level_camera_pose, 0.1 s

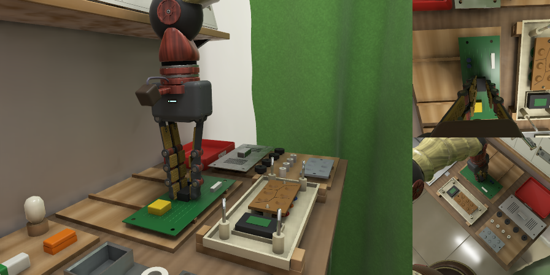R -41 195 480, 1 100 0, 89 -1 -47, 21. Camera 1056, -1 22 97, 100 3 0
R490549370501600500589499453021

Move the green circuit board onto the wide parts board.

R490549370501600500588499453034
